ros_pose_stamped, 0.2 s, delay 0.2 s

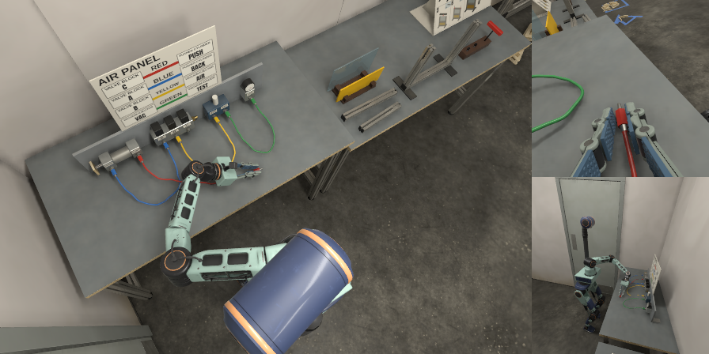R 441 -82 22, -14 -80 -58, -98 17 0, 18. Base. Camera -42 223 1376, 30 -23 -93, -52 -85 4
pose: {position: {x: 0.4408, y: -0.0824, z: 0.0219}, orientation: {x: 0.572, y: -0.680, z: 0.293, w: 0.352}}
gripper: {position: 0.0177}
base: {forward: 0.0000, left: 0.0000, turn_left: 0.000}

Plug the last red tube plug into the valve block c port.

pose: {position: {x: 0.4388, y: -0.0821, z: 0.0197}, orientation: {x: 0.573, y: -0.680, z: 0.290, w: 0.353}}
gripper: {position: 0.0000}
